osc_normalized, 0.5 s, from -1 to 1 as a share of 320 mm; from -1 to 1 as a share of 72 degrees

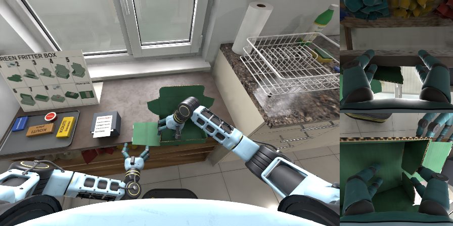R 429 16 773, -1 41 -91, -7 91 41, 63, tips 19 -39 131, 19 40 131, -19 40 131, -19 -40 131. L 364 168 722, 94 7 -34, -7 100 1, 89, tips 19 53 131, 19 -53 132, -19 -53 131, -19 53 131. Base. Head 0 56. Camera 120 1 1398, 56 0 -83, 0 -100 0

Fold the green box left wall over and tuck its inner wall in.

[0.000, 0.001, 0.000, 0.000, 0.000, 0.000, -0.32, 0.000, 0.000, 0.000, 0.000, 0.001, 0.003, 0.000, 0.000, 0.000, 0.000, 0.000, 0.000, -0.002, -0.067, 0.131, -0.016, 0.181, 0.006, -0.60, 0.000, 0.000, 0.000, 0.000, 0.000, 0.000, 0.000, 0.000, 0.000, 0.000, 0.000, 0.000, 0.000, 0.000, 0.000, 0.000, 0.000]
